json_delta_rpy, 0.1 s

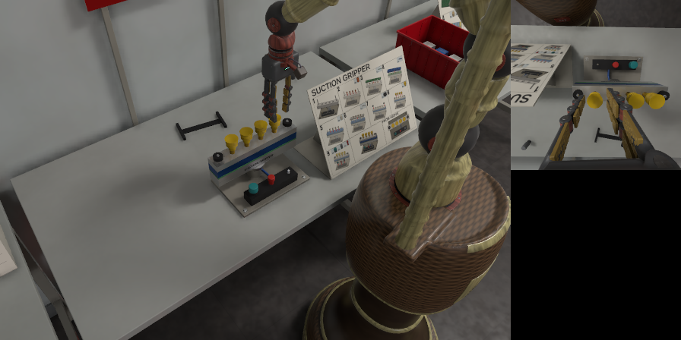R 467 107 244, 0 0 -100, 8 100 0, 45. Base. Camera -195 831 1018, 50 -48 -72, -70 -72 -1

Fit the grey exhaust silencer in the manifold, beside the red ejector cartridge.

{"arm": {"position": {"x": 13.9, "y": -19.2, "z": -0.5}, "rotation": {"roll": -0.1, "pitch": -0.1, "yaw": 0.7}}}
